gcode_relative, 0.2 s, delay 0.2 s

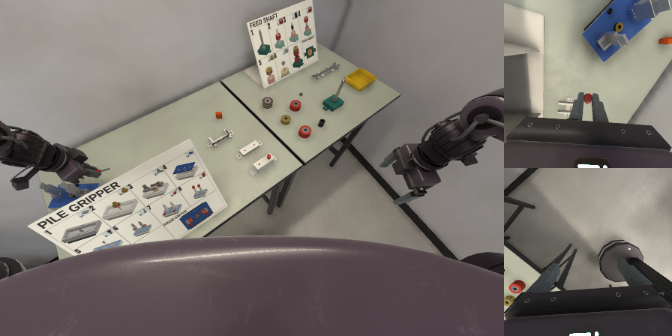R 359 -421 193, 0 0 -100, -100 0 0, 110. L 423 515 157, 23 -1 -97, 69 70 16, 15. Base. Camera 120 0 723, 48 -1 -88, -1 -100 0

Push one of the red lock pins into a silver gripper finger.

T2 G91 G1 X-37.3 Y33.8 Z-13.3 A-6.0 B-7.5 C11.8 S0.0
